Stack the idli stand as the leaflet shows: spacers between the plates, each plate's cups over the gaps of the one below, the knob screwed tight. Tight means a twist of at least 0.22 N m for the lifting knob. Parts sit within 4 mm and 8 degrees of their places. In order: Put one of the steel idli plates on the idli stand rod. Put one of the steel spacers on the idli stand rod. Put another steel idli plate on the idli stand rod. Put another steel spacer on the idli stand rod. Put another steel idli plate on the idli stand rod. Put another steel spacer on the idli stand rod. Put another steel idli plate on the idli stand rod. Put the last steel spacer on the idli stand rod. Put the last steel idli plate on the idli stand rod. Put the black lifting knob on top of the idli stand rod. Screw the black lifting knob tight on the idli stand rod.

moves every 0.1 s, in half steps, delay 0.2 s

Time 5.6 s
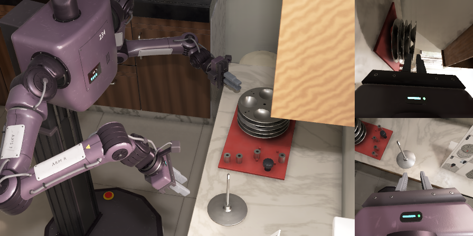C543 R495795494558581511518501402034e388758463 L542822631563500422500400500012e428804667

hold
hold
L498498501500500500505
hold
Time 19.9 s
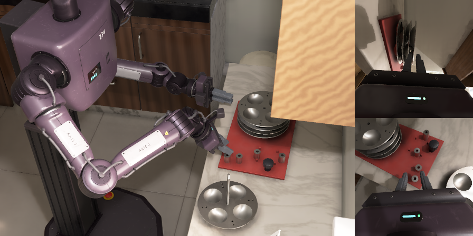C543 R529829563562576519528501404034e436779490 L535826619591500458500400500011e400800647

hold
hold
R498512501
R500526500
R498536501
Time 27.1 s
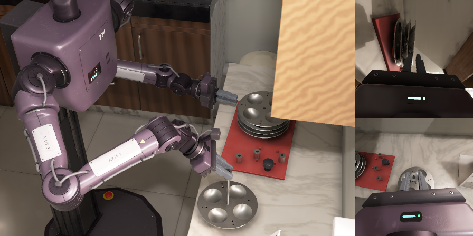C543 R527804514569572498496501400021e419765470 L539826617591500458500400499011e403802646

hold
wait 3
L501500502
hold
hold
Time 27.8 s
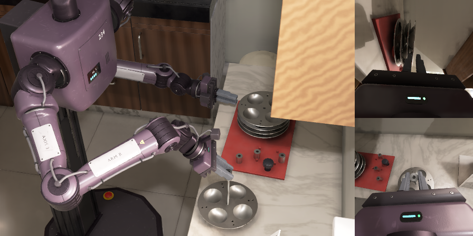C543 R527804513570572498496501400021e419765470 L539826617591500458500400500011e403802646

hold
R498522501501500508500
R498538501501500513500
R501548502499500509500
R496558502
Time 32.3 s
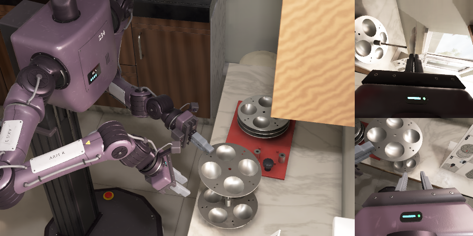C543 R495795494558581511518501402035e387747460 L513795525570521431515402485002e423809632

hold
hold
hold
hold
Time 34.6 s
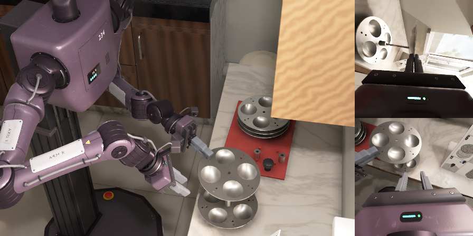C543 R495794494558581511518501402035e387747460 L513800526570521431515402485002e423809634

L499508503
L499510503
L498510501
L498508501
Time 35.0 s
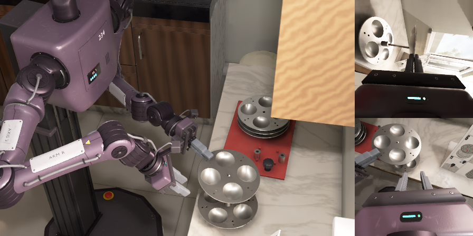C543 R495794494558581511518501402035e387747460 L513802526570521431515402485002e423809635

L499508503
L499508503
L499508503
L497508503
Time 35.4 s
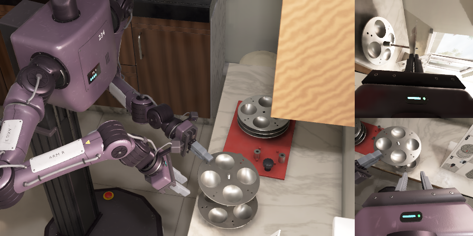C543 R495794494558581511518501402035e387747460 L513805526570521431515402485002e423809635

hold
hold
L499498503500502500500
hold
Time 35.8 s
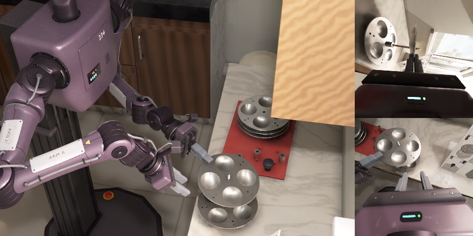C543 R495794494558581511518501402035e387747460 L513806526570521431515402485002e423809636

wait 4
L496498502
hold
hold
L497518503497500497500
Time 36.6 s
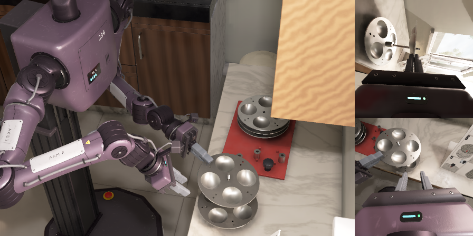C543 R495794494558581511518501402035e387747460 L513806526569521431515402485002e423810636

L497540503493502494500
L498556501493502494500
L498562501492502492500
L499564503492502491500e504500505
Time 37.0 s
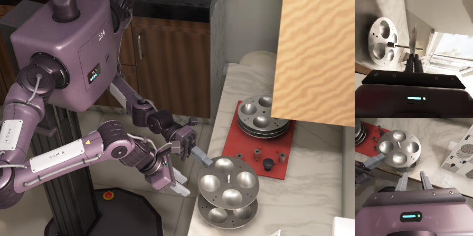C543 R495794494558581511518501402035e387747460 L513811526570518431513402487002e423810638

L499562503492502492500e504500500
L499548503
L500530504499500498528
L500514504
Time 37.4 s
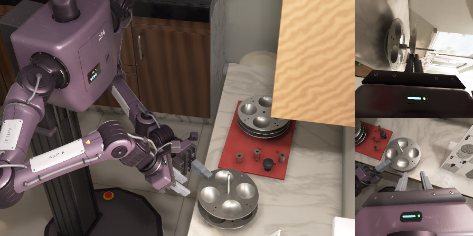C543 R495794494558581511518501402035e387747460 L513825526570510429507400493002e424810639

hold
L499498503
hold
hold
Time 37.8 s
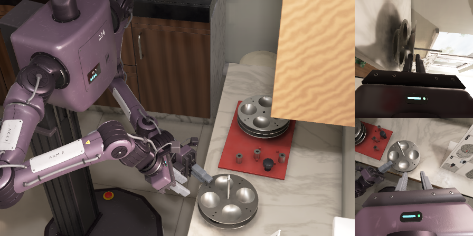C543 R495794494558581511518501402035e387747460 L513829526570509429506400493017e425810639

hold
hold
L485496517
L472494536498500501503
L470494558
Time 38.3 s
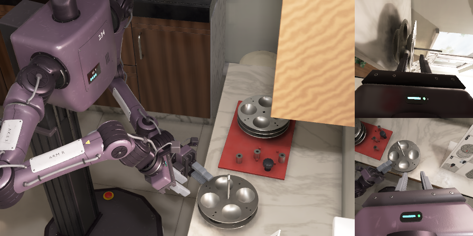C543 R495795494558581511518501402035e387747460 L512829527570509429506400493030e425810639

R500498506 L480494576499502498497
R512500523500498500500 L500492591
R527502543 L519492601497502499493
R543506566498498501500 L527494599497504499500
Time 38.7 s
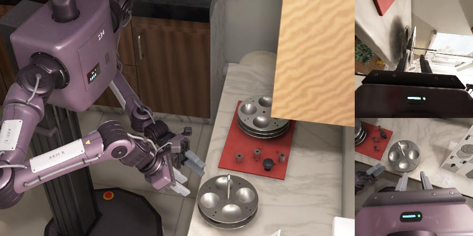C543 R495794495558581511518501402035e387747460 L507828540570509429506400493033e420807651

R555510585498496501500 L528494597
R560512592 L526494598499504498500e505468569
R559514592500496500500 L524496598
R558514595500496500500 L522498599497502499500
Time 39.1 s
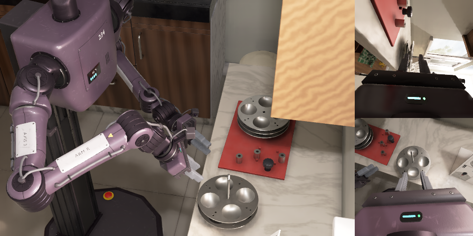C543 R504796508558581512520501402035e403754462 L512827559568508427505400494026e421802669

R556514596498496501500 L524500598497504499503
R556520591498496501500 L531502600
R556526587 L537502597500502500500
R555536583500498500500 L540502594499502498500
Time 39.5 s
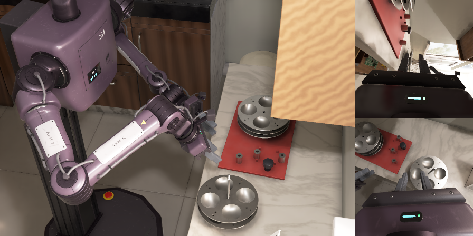C543 R518800528557581514523500403035e425760471 L518827581566507425504400495026e423793684

R551544580 L540502590499502498503
R548552577500498500500 L540502590500502500494
R545558575 L538502590
R535568563502498499500 L536502591499502498500
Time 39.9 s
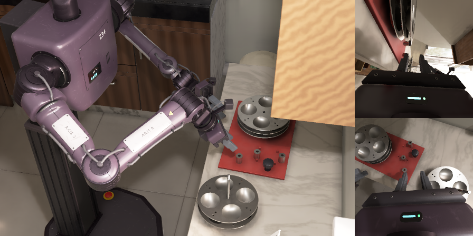C543 R531808547556582514525500403035e442763484 L527828602565506424504400495029e426785693

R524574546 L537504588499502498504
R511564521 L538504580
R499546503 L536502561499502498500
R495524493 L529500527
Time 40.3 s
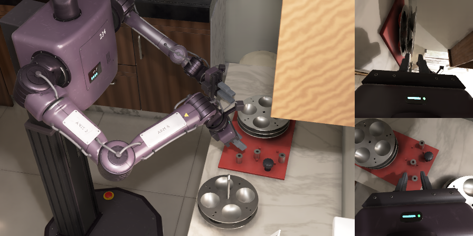C543 R540824562555582515526501403035e449768495 L537829625563506423504400496023e430779698

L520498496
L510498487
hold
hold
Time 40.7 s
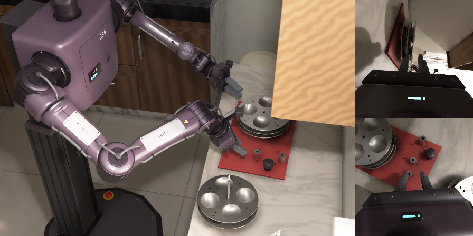C543 R540829562555582515526501403035e448771496 L543829629563505422503400496023e435780698

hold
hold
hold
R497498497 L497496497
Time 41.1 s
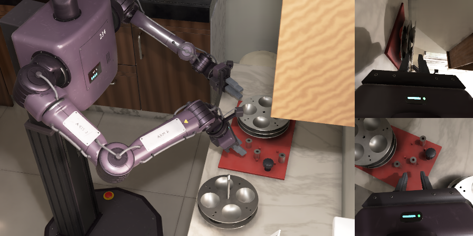C543 R539829562555582515526501403035e448771496 L543829629563505422503400496023e436780698

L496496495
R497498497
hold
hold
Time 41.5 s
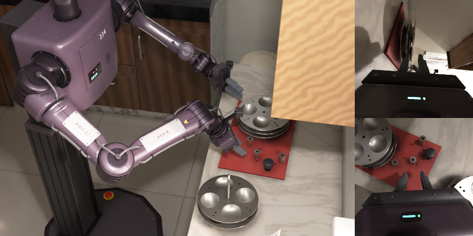C543 R539829562555582515526501403035e448771496 L543829629563505422503400496023e436780698

hold
R503498512499486498500
R509496522499474498500
R512496529502468499500
R514496533502464499500
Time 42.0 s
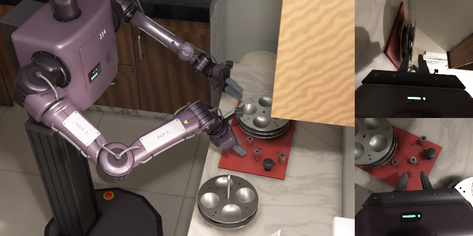C543 R540829563555582518530500405035e448770496 L543829629563505422503400496023e436780698

R514496533501462497500
R511496532501462497500
R511496530500462500500 L497498499
R511496532500464500500
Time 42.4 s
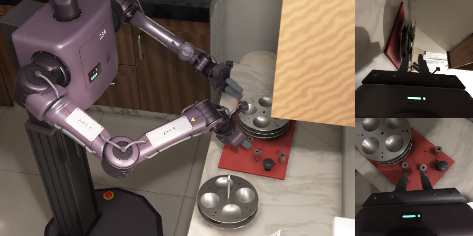C543 R543829570549581532554501416035e452767499 L543829629563505422503400496023e436780698

R512494534502464499500
R510496533502464499500
R509496527501466497500
R507496523501472497500
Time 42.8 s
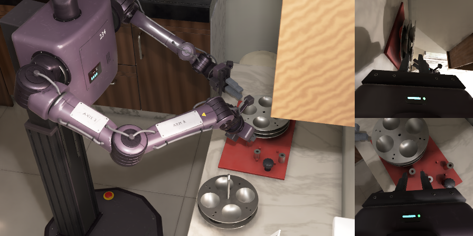C543 R546828577538581545576501435035e457763506 L543829629563505422503400496023e436780698

R503498512500484500500
R499498503500494500500
hold
hold
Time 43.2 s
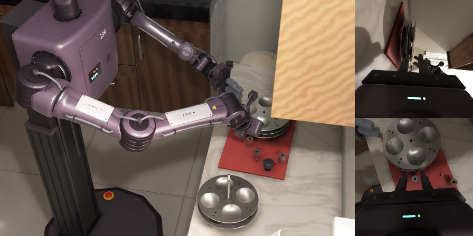C543 R548828582529580552587500451035e462758514 L543829629563505422503400496023e436780698

hold
R497514499
R498528501
R496538502
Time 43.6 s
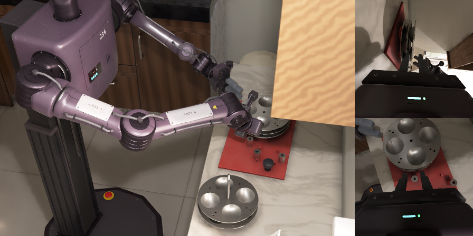C543 R549828582529580553588500452035e462758514 L543829629563505422503400496023e436780698

R496540500500500500472
R495534498
R496520500
R496508500
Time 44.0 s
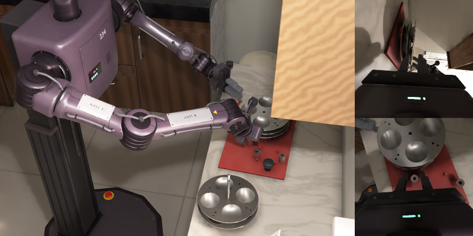C543 R549836582528580552588501452035e462761517 L543829629563505422503400496023e436780698

hold
hold
R497502497500500500490
R497502497500500500490
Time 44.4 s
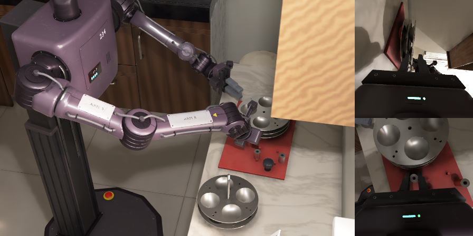C543 R549839583528580553588500452020e462762519 L543829629563505422503400496023e436780698

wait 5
R497480497
R498454494500502500500
R496426491500510500500
R492410486499518498500
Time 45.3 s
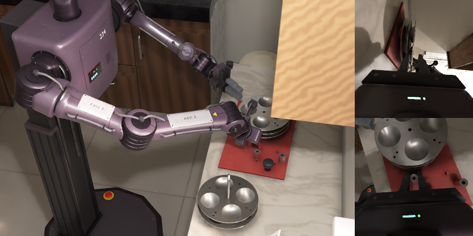C543 R549836582529580553588501452019e462762518 L543829629563505422503400496023e436780698

R490402476501526497500
R493400468502532499500
R493404464502534499500
R491410458501534497500
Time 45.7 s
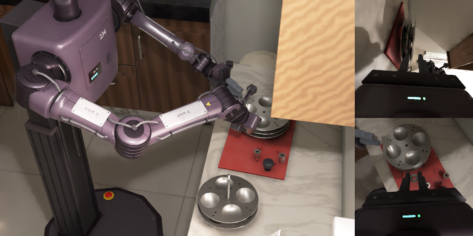C543 R548817578538580547578500438019e460758506 L543829629563505422503400496023e436780698

R484422446501534497500
R478432433502536499500e476492458
R473450420502536499500
R471468410502536499500
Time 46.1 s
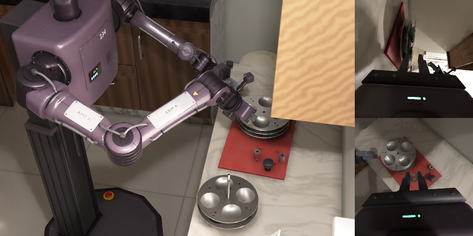C543 R546800570549579538562499422019e456753496 L543829629563505422503400496023e436780698

R468482403500534500500
R464488400499534498500
R464492398501534497500
R463494396502534499500
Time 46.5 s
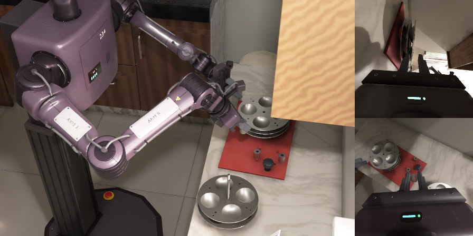C543 R540792548559578522535500406019e447753484 L543829629563505422503400496023e436780698

R460496395500534500500
R462498399499532498500
R467506412501528497500
R475516430502522499500
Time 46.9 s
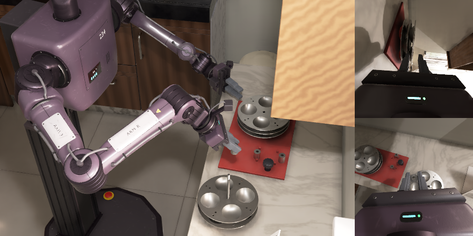C543 R533791528563577509513500401019e434753474 L543829629563505422503400496023e436780698

R486520462500512500500
R495522489
R498514501
hold
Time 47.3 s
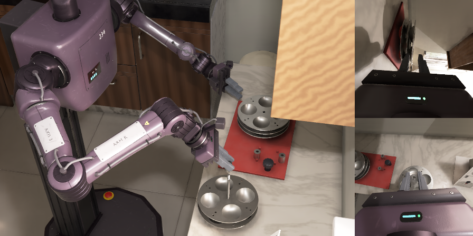C543 R528794513564577499497501400019e425754469 L543829629563505422503400496023e436780698

hold
hold
R497500499
R499504498
R499508498
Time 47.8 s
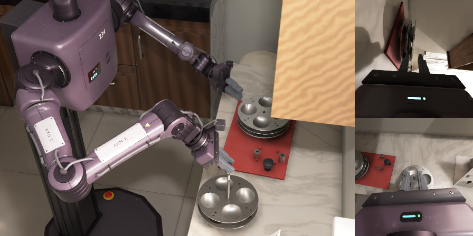C543 R528796513564576498497500400019e425755469 L543829629563505422503400496023e436780698

R499510498
R498510501
R498506501
hold
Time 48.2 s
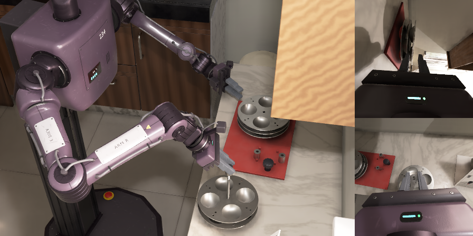C543 R528797513564577498497500400019e425755469 L543829629563505422503400496023e436780698

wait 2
R496502500 L500498496
R496506500 L504496494
R497508499 L504496494
R499510498 L505498491
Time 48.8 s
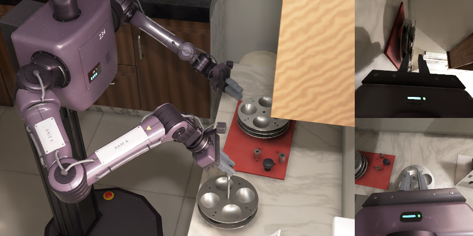C543 R528798513564577498497501400019e425756469 L543829629563505422503400496023e436780698

R497508499 L505498491
R497508499 L503498492
R496508502 L502498495
R496508502
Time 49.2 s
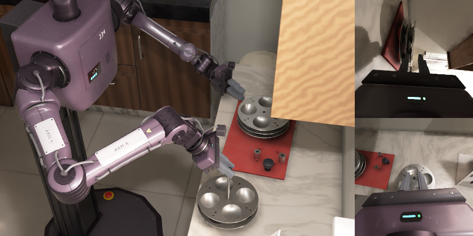C543 R528801513564577498497501400019e424757469 L545829627563505422503400496023e437781697

R496508502
R497508499
R497508499
R497508499
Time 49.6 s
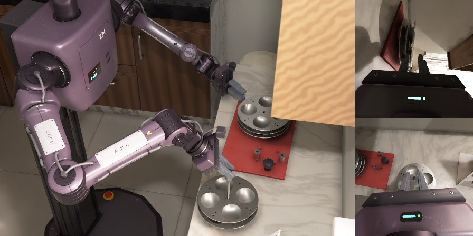C543 R528803513564576498497500400019e424758469 L546829626563505422503400496023e438781697

hold
hold
hold
hold
